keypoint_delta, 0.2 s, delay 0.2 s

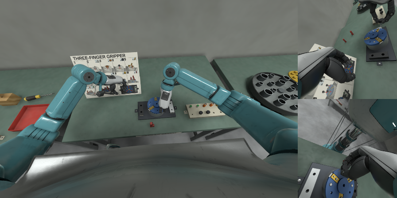R 86 515 267, 3 99 17, -34 17 -93, 14, tips 15 32 124, 24 62 126, 6 60 125. L -173 479 357, 0 100 0, -71 0 -70, 30, tips 15 -24 124, 24 -70 125, 6 -69 125. Base. Camera 651, 0 85 53, 100 0 0

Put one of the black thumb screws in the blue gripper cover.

R469500496491500493509496516t502513496i498492498m500495497 L500500500t500500500i500500500m500499500
